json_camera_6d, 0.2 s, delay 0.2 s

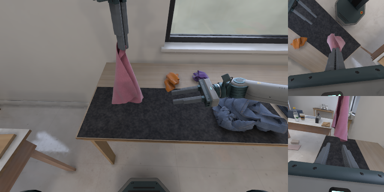R 144 5 558, -96 15 22, 3 -76 65, 44. L -66 -161 375, 0 66 75, -67 56 -49, 2. Base. Head 0 49. Camera 639, 0 -66 -75
{"right": {"position": [0.144, 0.005, 0.558], "rotation": [-0.265, -0.636, -0.725, 0.030, -0.757, 0.653], "gripper": 0.044}, "left": {"position": [-0.066, -0.161, 0.375], "rotation": [0.745, 0.503, -0.438, -0.667, 0.559, -0.493], "gripper": 0.002}, "base": [0.000, 0.000, 0.000], "head": [0.000, 0.851]}

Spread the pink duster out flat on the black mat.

{"right": {"position": [0.138, 0.005, 0.547], "rotation": [-0.255, -0.644, -0.721, 0.056, -0.755, 0.654], "gripper": 0.026}, "left": {"position": [-0.066, -0.161, 0.375], "rotation": [0.746, 0.502, -0.438, -0.666, 0.559, -0.493], "gripper": 0.000}, "base": [0.000, 0.000, 0.000], "head": [-0.001, 0.851]}
